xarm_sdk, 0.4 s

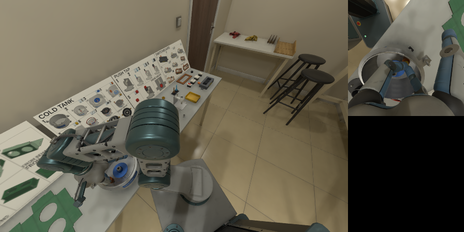R 247 351 112, 0 0 -100, 87 50 0, 0, tips 0 -6 157, 112 0 148, 0 8 157, -112 0 148. Base. Camera 8 129 680, 58 -27 -77, -43 -90 0
arm.set_servo_cartesian([247.0, 351.1, 112.3, 179.9, -0.2, 120.0])
arm.set_gripper_position(0)
arm.move_thumb(0.0, -6.3, 157.2)
arm.move_index(111.7, 0.0, 147.6)
arm.move_middle(0.0, 7.9, 157.2)
arm.move_ring(-112.4, 0.0, 147.5)
base.move(0.0, 0.0, 0.0)

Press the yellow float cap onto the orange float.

arm.set_servo_cartesian([247.8, 351.9, 116.2, 179.9, -0.1, 120.0])
arm.move_thumb(0.0, -0.6, 154.9)
arm.move_index(115.5, 0.0, 145.4)
arm.move_middle(0.0, -0.2, 153.2)
arm.move_ring(-114.9, 0.0, 145.9)
base.move(0.1, 0.0, 0.0)
